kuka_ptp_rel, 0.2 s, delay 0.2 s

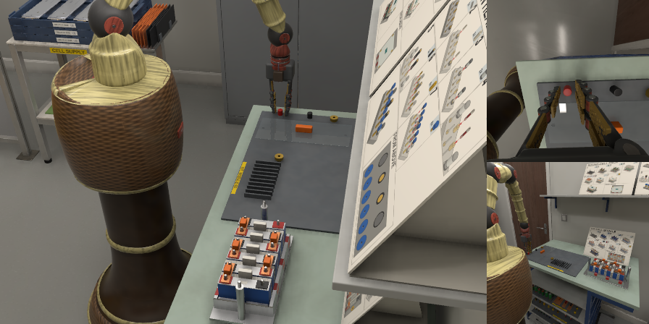R joints -28 29 42 88 -1 21 122, 496 243 36, 0 -1 -100, 100 -6 0, 32. Torso joints 407. Base. Camera 707 -1544 1136, -16 79 -59, 99 16 -4

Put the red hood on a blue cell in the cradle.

PTP_REL {A1 0.00, A2 -0.05, A3 0.02, A4 0.05, A5 0.00, A6 -0.04, A7 0.01}
GRIP(0.1)
